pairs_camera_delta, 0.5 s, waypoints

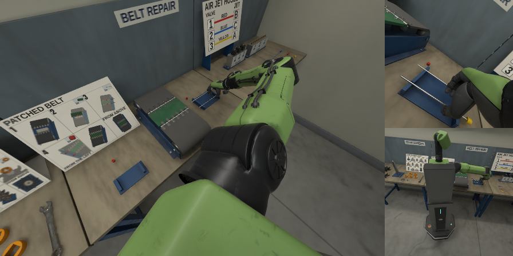R 139 -222 869, -9 47 88, -67 -68 29, 30, tips 15 24 124, 23 70 125, 6 69 126, -10 40 66. Base. Head -56 56. Camera 650, 0 -56 -83

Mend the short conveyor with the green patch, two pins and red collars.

position x=+0 y=+12 z=+17 rotation rx=+0.1 ry=+0.0 rz=+0.0 thumb thumb_x=+0 thumb_y=+0 thumb_z=+0 index index_x=+0 index_y=+0 index_z=+0 middle middle_x=+0 middle_y=+0 middle_z=+0 ring ring_x=+1 ring_y=+0 ring_z=+0 | base forward=+0 left=+0 turn_left=+0.0
